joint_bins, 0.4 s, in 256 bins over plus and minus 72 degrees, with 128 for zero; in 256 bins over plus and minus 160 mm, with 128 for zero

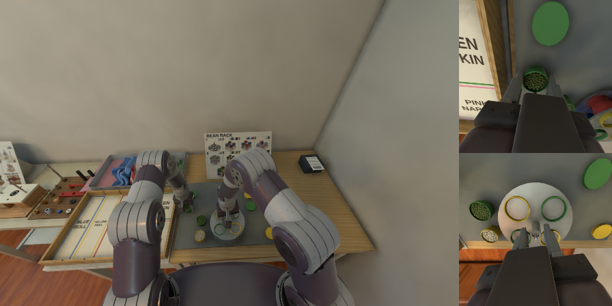R joints -31 33 33 96 0 18 18, 374 0 103, 0 0 -100, 21 -98 0, 34. L joints 4 53 23 86 0 18 -7, 468 217 39, 0 0 -100, -5 -100 0, 48. Torso joints 804. Base. Camera 26 -1 864, 72 -2 -69, -3 -100 0

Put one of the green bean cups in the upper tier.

137 115 124 135 128 138 121 168 119 116 129 137 128 130 137 104 128 128 128 128
